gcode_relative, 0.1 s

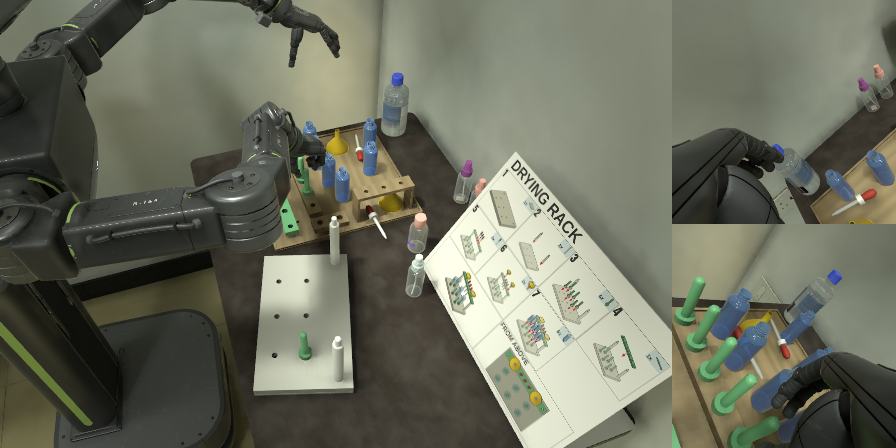R 519 84 97, -1 0 -100, 87 50 -1, 28, tips 13 19 104, 20 60 105, 5 60 105, -8 33 56, -18 33 50. L 580 244 264, 10 -9 -99, -99 1 -10, 81, tips 13 10 103, 18 -89 104, 3 -90 105, -11 -90 102, -24 -88 86. Base. Camera 383 -762 875, 15 65 -75, 97 -24 -1

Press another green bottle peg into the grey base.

T1 G91 G1 X0.1 Y0.2 Z-0.8 A0.0 B0.0 C0.0 S28.3
